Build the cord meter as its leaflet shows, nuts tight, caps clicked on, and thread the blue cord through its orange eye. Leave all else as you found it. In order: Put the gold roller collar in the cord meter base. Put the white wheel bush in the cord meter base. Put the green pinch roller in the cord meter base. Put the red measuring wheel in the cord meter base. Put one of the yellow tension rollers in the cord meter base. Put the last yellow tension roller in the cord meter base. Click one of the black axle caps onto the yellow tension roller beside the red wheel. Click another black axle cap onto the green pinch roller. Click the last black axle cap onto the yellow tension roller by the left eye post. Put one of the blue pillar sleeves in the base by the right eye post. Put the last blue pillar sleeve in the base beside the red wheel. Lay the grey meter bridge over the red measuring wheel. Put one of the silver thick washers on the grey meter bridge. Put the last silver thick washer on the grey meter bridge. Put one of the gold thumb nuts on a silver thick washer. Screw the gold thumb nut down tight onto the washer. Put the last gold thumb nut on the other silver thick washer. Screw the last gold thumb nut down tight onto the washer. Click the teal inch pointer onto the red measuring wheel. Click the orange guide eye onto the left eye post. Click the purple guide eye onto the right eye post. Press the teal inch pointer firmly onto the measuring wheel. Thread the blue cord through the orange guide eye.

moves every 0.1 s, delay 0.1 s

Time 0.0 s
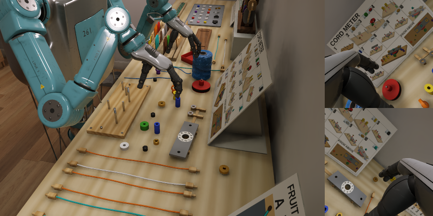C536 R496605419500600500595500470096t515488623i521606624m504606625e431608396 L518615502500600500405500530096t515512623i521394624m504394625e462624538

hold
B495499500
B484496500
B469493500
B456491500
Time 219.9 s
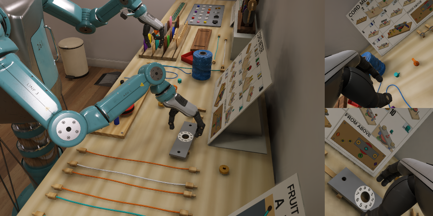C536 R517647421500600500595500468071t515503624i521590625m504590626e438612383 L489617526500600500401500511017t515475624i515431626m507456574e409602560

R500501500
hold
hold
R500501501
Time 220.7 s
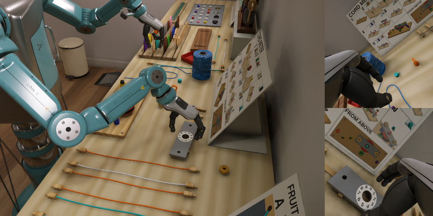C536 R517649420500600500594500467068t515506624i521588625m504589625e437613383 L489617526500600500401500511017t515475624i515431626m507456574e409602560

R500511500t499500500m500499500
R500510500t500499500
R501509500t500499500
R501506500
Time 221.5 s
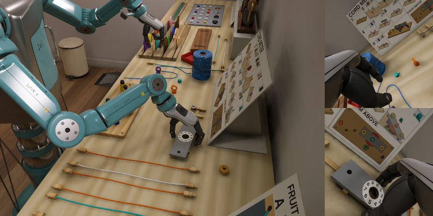C536 R517655421500600500594500467066t515507624i521587625m504588625e436614384 L489617526500600500401500511017t515475624i515431626m507456574e409602560

Rt500503500i500497500m500497500
R500500500t500509500i500491500m500492500
Rt500512500i500488500m500488500
Rt500503500i500498500m500499500
Rt500509499i500495499m500499499
Rt501519497i500490498m500496499
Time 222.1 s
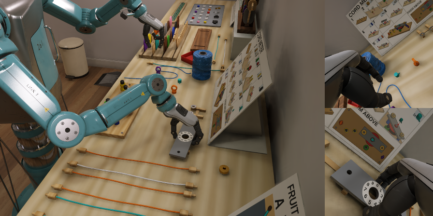C536 R517655421500600500594500467051t515513625i521579625m504580625e436614384 L489617526500600500401500511017t515475624i515431626m507456574e409602560

Rt502523496i500485498m500493499
hold
Rt502524496i499483498m500491499
hold
Rt502524495
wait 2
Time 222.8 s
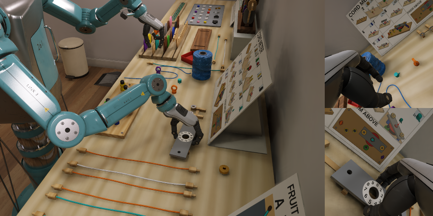C536 R517655421500600500594500467048t515516624i521579626m504579625e436614384 L489617526500600500401500511017t515475624i515431626m507456574e409602560

R500499500
R500497500
R500495500
R500494500
R500494500
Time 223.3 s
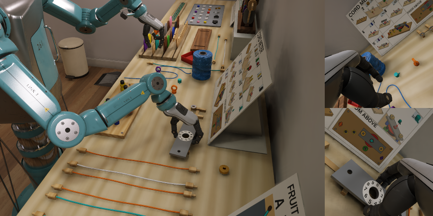C536 R517654421500600500594500467048t515516624i521579626m504579625e436614384 L489617526500600500401500511017t515475624i515431626m507456574e409602560

R500493500
R501492500
R501493500
R500493500
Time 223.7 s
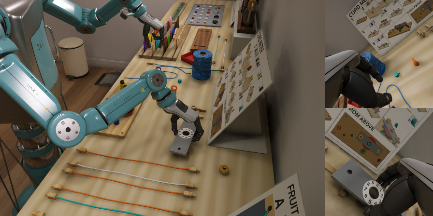C536 R518651421500600500594500467048t515516624i521579626m504579625e436614384 L489617526500600500401500511017t515475624i515431626m507456574e409602560

R499494500
R500496500
hold
hold
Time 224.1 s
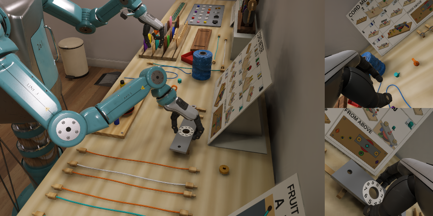C536 R518649420500600500594500467048t515516624i521579626m504579625e437613384 L489617526500600500401500511017t515475624i515431626m507456574e409602560

hold
R496488503
R493477506
R489475509e503497498
R484481511500499500500
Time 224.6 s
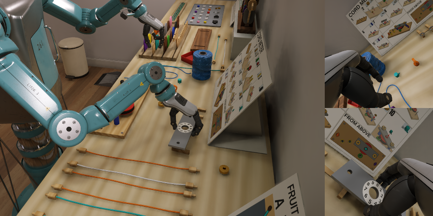C536 R516644422500600500594500467048t515516624i521579626m504579625e437613384 L489617526500600500401500511017t515475624i515431626m507456574e409602560

R480486514
R477490516499498500500
R475492517
R475493517500498500500
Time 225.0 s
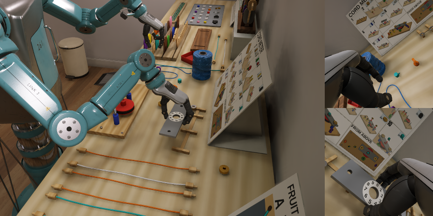C536 R508638427501600500595499468048t515516624i521579626m504579625e437614384 L489617526500600500401500511017t515475624i515431626m507456574e409602560

R475492516
R475492516500498501500
R475492517500498501500
R476492517500498501500
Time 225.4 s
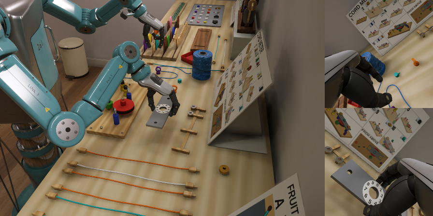C536 R498635433501600500595499470048t515516624i521579626m504579625e434616386 L489617526500600500401500511017t515475624i515431626m507456574e409602560

R476493517500498500500
R476493517500498500500
R476494518500498500500e490509519
R475495518e473518536
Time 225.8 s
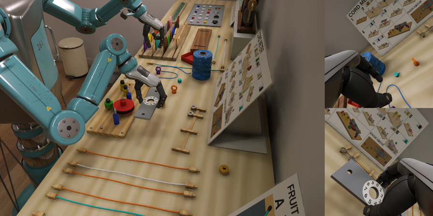C536 R486631441501600500596499474048t515516624i521579626m504579625e432618391 L489617526500600500401500511017t515475624i515431626m507456574e409602560

R475497517500499501500e463520542
R474499517e465514536
R474501517499499500500e471509527
R474502518e474506521
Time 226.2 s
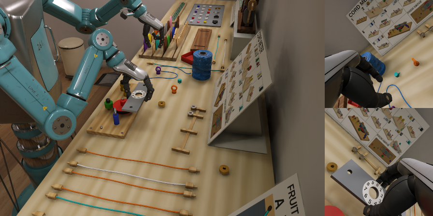C536 R475630448500600500597500475048t515516624i521579626m504579625e419625405 L489617526500600500401500511017t515475624i515431626m507456574e409602560

R475503518500498500500e476505518
R476503517e478503514
R480505514e484502508
R485506510e491501502
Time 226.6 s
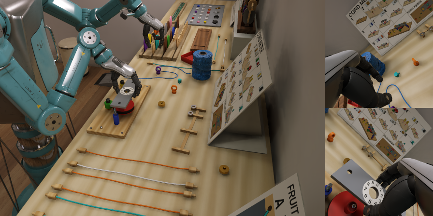C536 R465631456501600500597499477048t515516624i521579626m504579625e408627413 L489617526500600500401500511017t515475624i515431626m507456574e409603560

R492508505e497502496
R497508502e501501493
R500505500
hold
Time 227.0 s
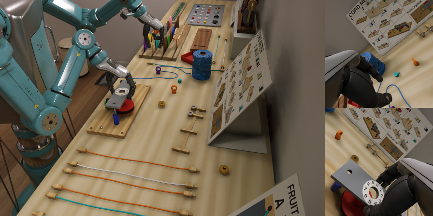C536 R460634458501600500597499477048t515516624i521579626m504579625e406628412 L489617526500600500401500511017t515475624i515431626m507456574e409602560

R500500500
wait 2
R500502500500499500500
R499504500e504501495
R499505500e504501494
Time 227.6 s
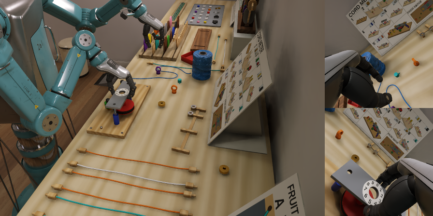C536 R460635458501600500598499478048t515516624i521579626m504579625e406628411 L489617526500600500401500511017t515475624i515431626m507456574e409602560

R500504501t501523495i500483497m500491498
R500503501
hold
R500502500
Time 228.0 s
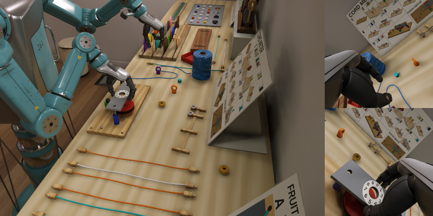C536 R460637459501600500598499478048t515516624i521579626m504579625e407628410 L489617526500600500401500511017t515475624i515431626m507456574e409603560

R500503500
R500503500
R500502500
R499502500
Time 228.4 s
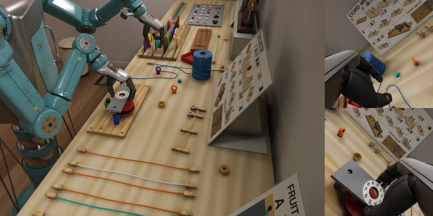C536 R460638459501600500598499478048t515516624i521579626m504579625e406628409 L489617526500600500401500511017t515475624i515431626m507456574e409603560

R499502500
R500502500
R500502500
R500503500
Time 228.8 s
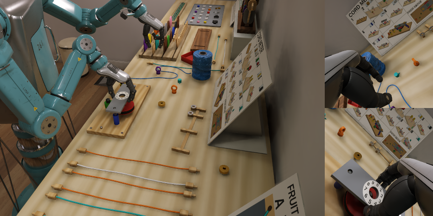C536 R460639459501600500598499478048t515516624i521579625m504579625e406628409 L489617526500600500401500511017t515475624i515431626m507456574e409603560

R500503500
R500503500
R500503500
R500503500
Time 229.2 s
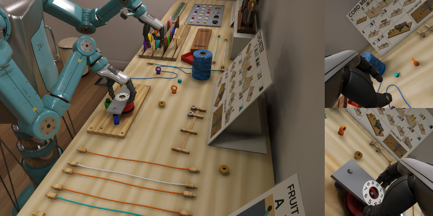C536 R460640459501600500598499478048t515516624i521579625m504579625e405628408 L489617526500600500401500511017t515475624i515431626m507456574e409603560

R500502500
R500502500
R500503500
R500503500
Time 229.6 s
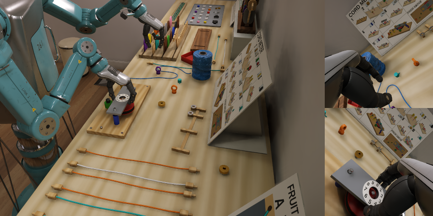C536 R460641459501600500598499478048t515516624i521579625m504579625e405629408 L489617526500600500401500511017t515475624i515431626m507456574e409603560

R500503500
R499503500
R499503500
R500502500
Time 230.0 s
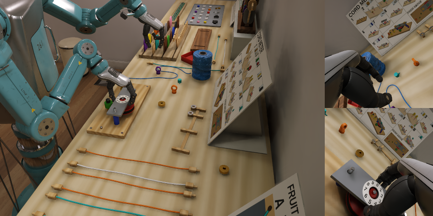C536 R460643459501600500598499478048t515516624i521579625m504579625e404629407 L489617526500600500401500511017t515475624i515431626m507456574e409603560

R500502500
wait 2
R500502500
hold
R500500500
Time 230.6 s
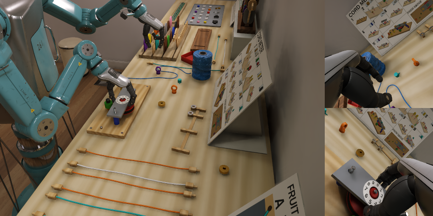C536 R460643459501600500598499478048t515515624i521578625m504579625e404629407 L489617526500600500401500511017t515475624i515431626m507456574e409603560

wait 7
R500500500
hold
hold
R501500499
R501501499499500500500
hold
R500500501499500500500
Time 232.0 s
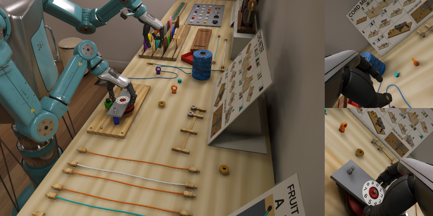C536 R460643458501600500598499478048t515515624i521578625m504579625e404629407 L489617526500600500401500511017t515475624i515431626m507456574e409603560

R500500501499500500500
R500501500498500501500
hold
R500501500
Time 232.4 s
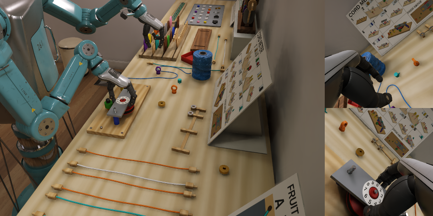C536 R460644458500600498598499478048t515515624i521578625m504579625e405629408 L489617526500600500401500511017t515475624i515431626m507456574e409603560

R500501500499500500500
hold
R500500500
hold
